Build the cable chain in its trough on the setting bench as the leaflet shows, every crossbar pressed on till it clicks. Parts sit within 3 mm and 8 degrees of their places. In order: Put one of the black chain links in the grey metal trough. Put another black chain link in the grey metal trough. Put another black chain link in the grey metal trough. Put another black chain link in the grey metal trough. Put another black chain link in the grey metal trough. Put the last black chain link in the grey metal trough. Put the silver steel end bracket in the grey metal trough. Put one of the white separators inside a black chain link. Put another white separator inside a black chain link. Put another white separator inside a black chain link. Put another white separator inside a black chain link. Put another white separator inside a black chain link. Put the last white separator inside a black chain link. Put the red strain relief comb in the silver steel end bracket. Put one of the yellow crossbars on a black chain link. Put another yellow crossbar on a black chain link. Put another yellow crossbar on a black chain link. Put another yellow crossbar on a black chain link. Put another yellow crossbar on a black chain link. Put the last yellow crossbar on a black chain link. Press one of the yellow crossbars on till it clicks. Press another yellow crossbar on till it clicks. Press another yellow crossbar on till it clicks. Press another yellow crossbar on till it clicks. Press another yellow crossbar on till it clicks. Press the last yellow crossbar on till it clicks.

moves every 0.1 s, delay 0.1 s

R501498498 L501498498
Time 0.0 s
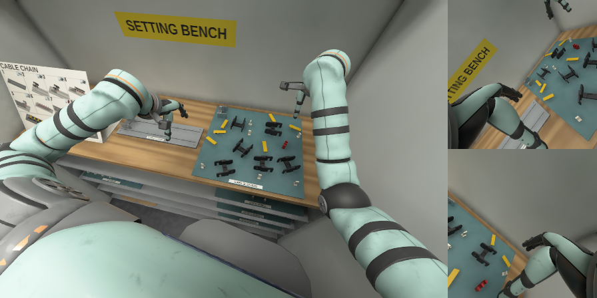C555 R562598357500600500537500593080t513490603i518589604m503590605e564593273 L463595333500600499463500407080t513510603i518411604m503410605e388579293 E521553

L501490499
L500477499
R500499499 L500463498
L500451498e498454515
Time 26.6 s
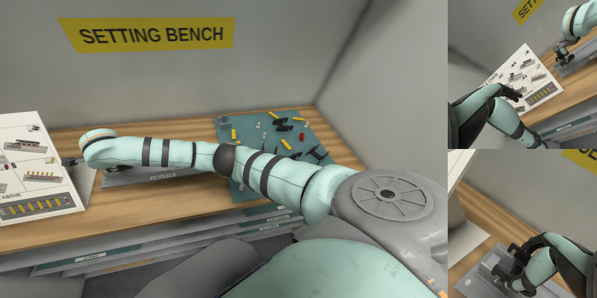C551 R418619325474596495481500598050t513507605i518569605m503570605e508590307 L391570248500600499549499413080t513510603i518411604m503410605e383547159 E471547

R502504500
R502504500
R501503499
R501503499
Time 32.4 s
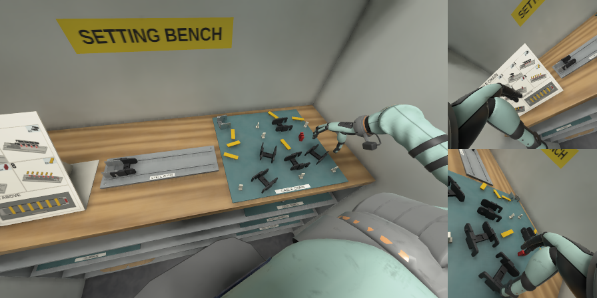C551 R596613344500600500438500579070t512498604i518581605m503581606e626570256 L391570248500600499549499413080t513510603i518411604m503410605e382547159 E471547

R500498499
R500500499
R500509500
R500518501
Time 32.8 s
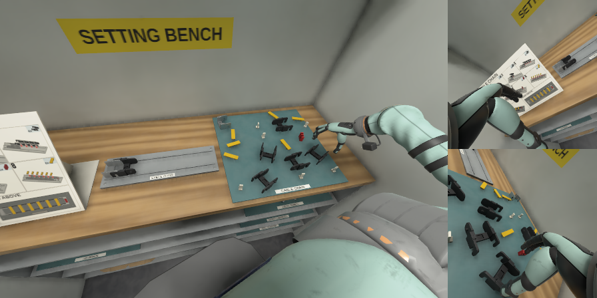C551 R597614344500600500438500579070t512498604i518581605m503581606e626570256 L391570248500600499549499413080t513510603i518411604m503410605e382547159 E471547

R501521500
R500521500
R500518500
R500513499
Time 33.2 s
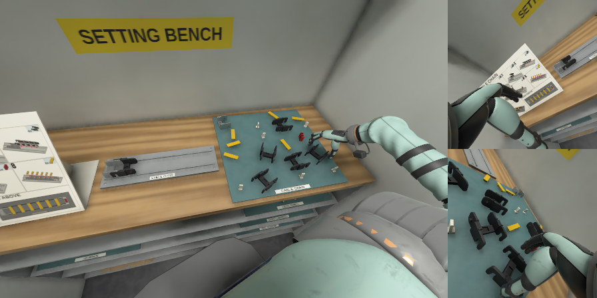C551 R597625345500600500438500579070t512498604i518581605m503581606e624577256 L391570248500600499549499413080t513510603i518411604m503410605e382547159 E471547

R500509499
R500505500
hold
hold
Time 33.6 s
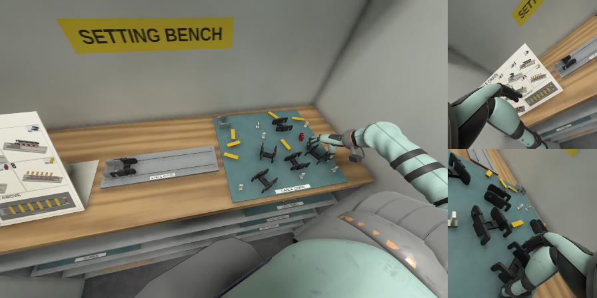C551 R597628345500600500438500579070t512498604i518581605m503581606e624579256 L391570248500600499549499413080t513510603i518411604m503410605e382547159 E471547

hold
Rt500506500i500494500m500495500
Rt500511500i500488500m500490500
Rt500512500i500488500m500489500
Rt500507500i500499500
Rt501508500i500495500m500499499
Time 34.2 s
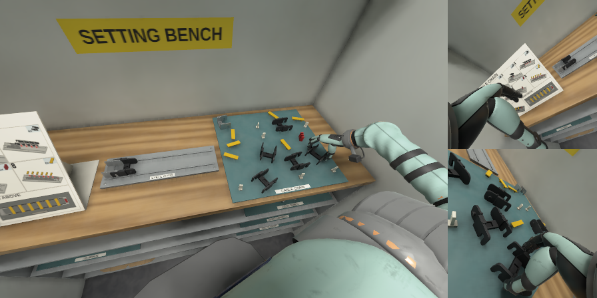C551 R597628345500600500438500579054t512505605i518572605m504573606e624579256 L391570248500600499549499413080t513510603i518411604m503410605e382547159 E471547

Rt501522498i500486499m500496499
Rt502533493i500477497m500491498
Rt502533493m500490498
R500492499t503534491i499475495m500486497
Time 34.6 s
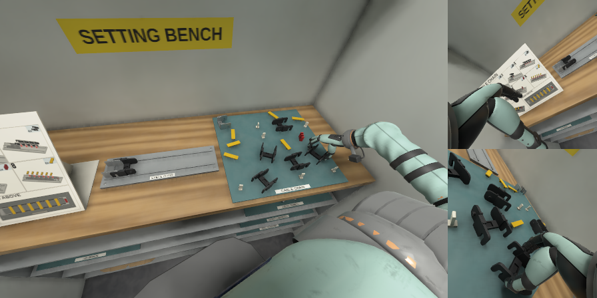C551 R597628345500600500438500579051t512508605i518571605m503572605e624579256 L391570248500600499549499413080t513510603i518411604m503410605e382547159 E471547

R500480499
R498466500
R495453500m500487498
R481456501
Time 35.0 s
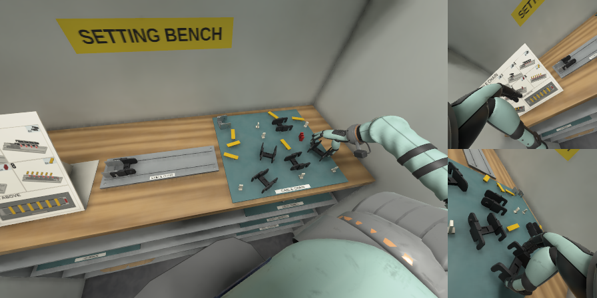C551 R596617345500600500439500579050t512508604i518571605m503572605e626570256 L391570248500600499549499413080t513510603i518411604m503410605e382547159 E471547

R457474505500501500500
R440490507t503532493i499477496m501489498e499487528
R435497508500501501500t503531493i499478496e496489535
R434498508500502501500t503530494i500479497m500490498e491487544
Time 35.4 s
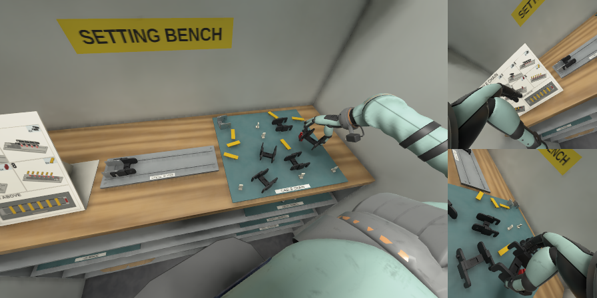C551 R580608347501600500439500579050t512508604i517571605m503572605e627564264 L391570248500600499549499413080t513510603i518411604m503410605e382547159 E471547

R433498507500502501500t502529494i500480497e487482549
R436498506500502501500t502528495e482477552 Le500500500
R441498506501502501500e477479551 Le500500499
R444498505501503501500e474499546 Le500501500
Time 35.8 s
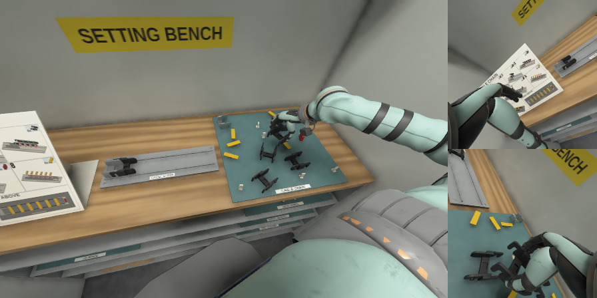C551 R551607350501600499442501581051t513508604i518571605m503571605e621555285 L391570248500600499549499413080t513510603i518411604m503410605e382546159 E471547

R442498504500504501500e470531544
R436498503500504501500t502531494i499479497e459547546
R432498500501504501500t502532493i499478496m501490498e448546545
R431497496501504501500t502533492m501489498e441538541
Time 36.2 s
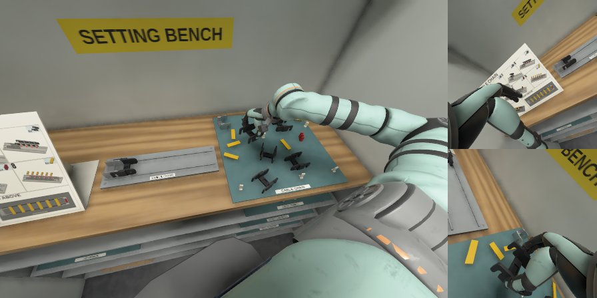C551 R521608352501600499448501585051t513507604i517570605m503571605e601569311 L391570248500600499549499413080t513510603i518411604m503410605e382547159 E471547

R432497492501504501500t502534492i500477496e436530535
R433497490501505500500
R434497486501506500500
R436498482501506501500
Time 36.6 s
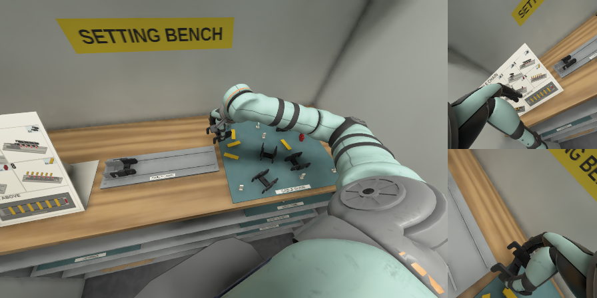C551 R492607349501600500455501589050t512508604i518570605m504571605e571579324 L391570248500600499549499413080t513510603i518411604m503410605e382547159 E471547

R437498479501507501500t503533492i499478496
R438498477500507501500
R439499476500507501500t503532493
R439499475500507500500
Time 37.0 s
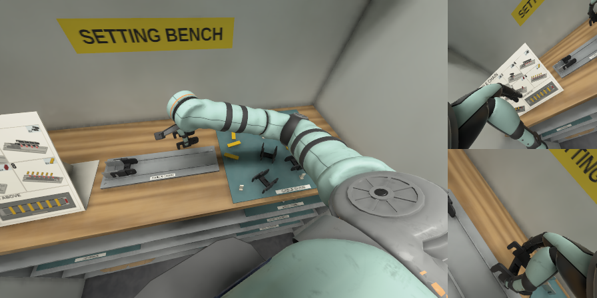C551 R464607340500600500465500594050t512508604i518570605m504571605e541581326 L391570247500600499549499413080t513510603i518411604m503410605e382547159 E471547

R439498474501507500500
R442500475501507501500
R451507478500507501500t503531494i499479497m500490499
R464516483500505501500
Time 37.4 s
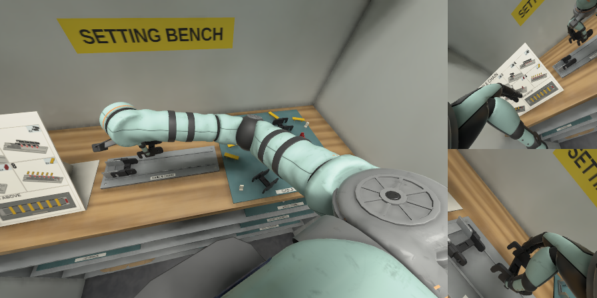C551 R437608330501600500476500597050t512508604i518570605m504571605e513579318 L391570247500600499549499413080t513510603i518411604m503410605e383547159 E471547

R481521491501503501500
R496520497
R502512500
R502503500499500501500
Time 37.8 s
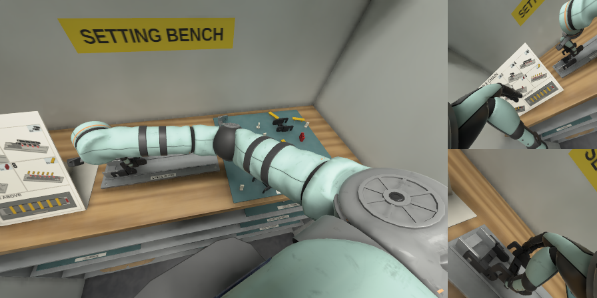C551 R430617327501600501480499598051t512508604i518570605m504571605e509581314 L391570248500600499549499413080t513510603i518411604m503410605e383547159 E471547

hold
Rt504532493
hold
hold
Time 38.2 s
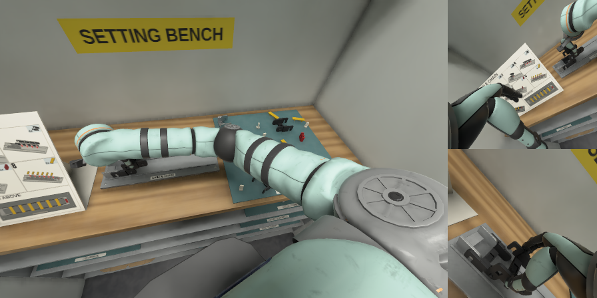C551 R430617327501600500480500598051t512508604i518571605m504571605e509581314 L391570248500600499549499413080t513510603i518411604m503410605e383547159 E471547

R503499500
R503499501
hold
hold
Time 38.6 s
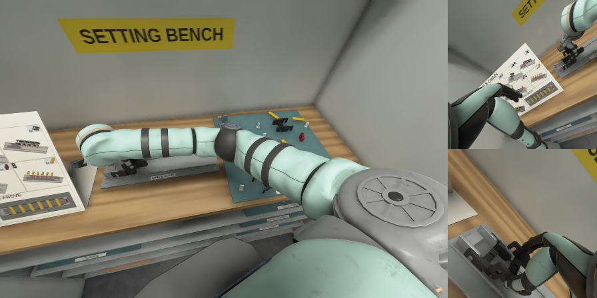C551 R430618327500600500480500598051t513508605i518571605m504571605e509581314 L391570248500600499549499413080t513510603i518411604m503410605e383547159 E471547

hold
R502499499501500500500
R502502499
R502504499
R502503499
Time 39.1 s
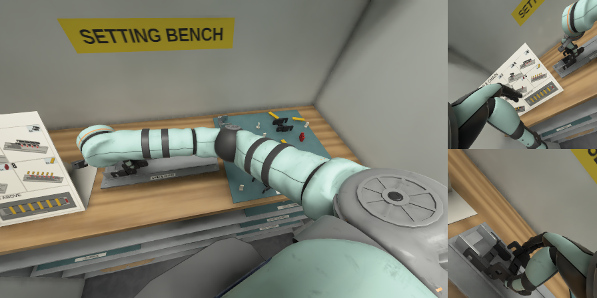C551 R430619327501600501480499598051t513508605i518571605m504571605e509582314 L391570248500600499549499413080t513510603i518411604m503410605e383547159 E471547

R502503500
R502504500
R501504500
R501503499
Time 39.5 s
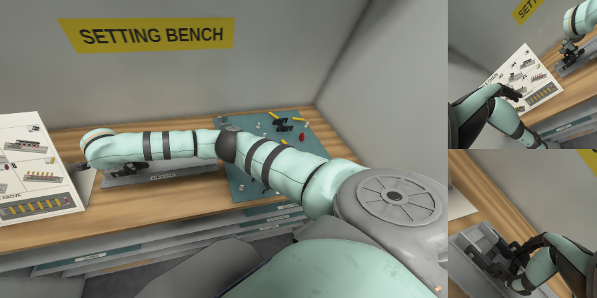C551 R430621327501600501480499598051t513508605i518571605m504571605e509583313 L391570248500600499549499413080t513510603i518411604m503410605e383547159 E471547

R502503499
R502504499500500500500
R501504500
R501503500
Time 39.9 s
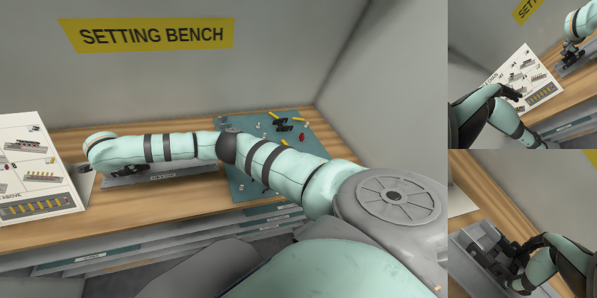C551 R430623327501600501480499598051t513508605i518571605m504571605e510583313 L391570248500600499549499413080t513510603i518411604m503410605e383547159 E471547

R502503499
R502504499
R501504499
R501504500
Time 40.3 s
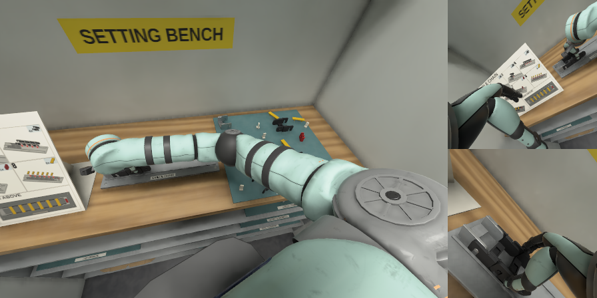C551 R430626327501600501480499598051t513508605i518571605m504571605e510584313 L391570248500600499549499413080t513510603i518411604m503410605e383547159 E471547

R501502500
hold
R502500500t501532493i499478496
hold
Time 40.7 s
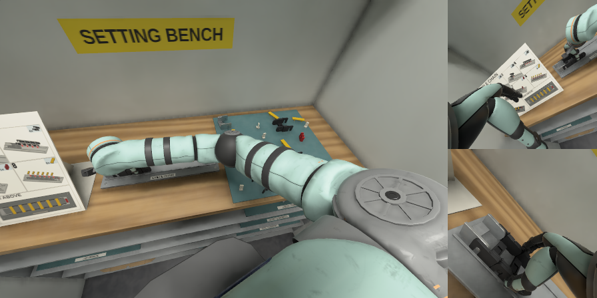C551 R430627327501600501480499598050t513508604i518571605m504571605e509584312 L391570248500600499549499413080t513510603i518411604m503410605e382547159 E471547

hold
Rt501520497i499487498m500494499
Rt500503500i500498500m500499500
R501499499t500499500i500501500m500501500
R501498499t500499500i500501500m500501500
Rt500499500i500502500m500502500
R502495500t500498500i500502500m500503500
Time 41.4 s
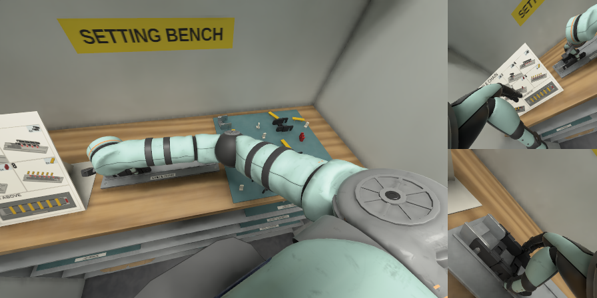C551 R430627327501600501480499598055t513505604i518573605m504573605e510584312 L391570248500600499549499413080t513510603i518411604m503410605e383547159 E471547

R502485500t500492500i500507500m500507500
R503474499500499500500t500491500i500509500m500508500
R511465498501492498500t500495500i500505500m500505500e508489512
R523463497501485496500e520489520
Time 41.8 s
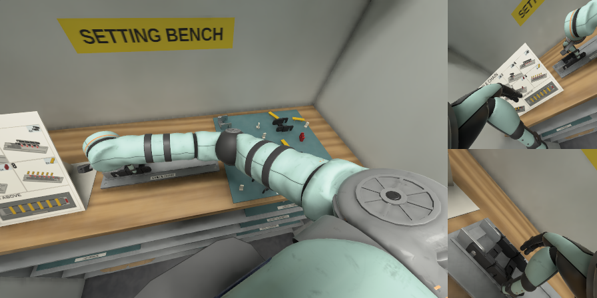C551 R431619327501600501478499597071t513497604i518581605m504580606e512582315 L391570248500600499549499413080t513510603i518411604m503410605e383547159 E471547

R542476495501480495500t500501500e539498523
R558491494502476494500e557506523
R565498493502475494500e565506519
R567500492502476494500e568503514
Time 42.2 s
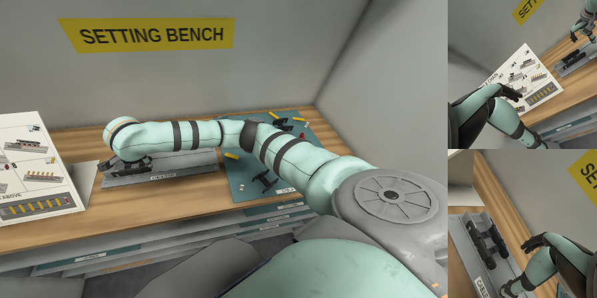C551 R451611325507600506447498585070t513497604i518580605m504581606e535583325 L391570248500600499549499413080t513510603i518411604m503410605e383547159 E471547

R566500492503477495500
R566500492503478495500
R566499495503480495500
R563499498502482496500
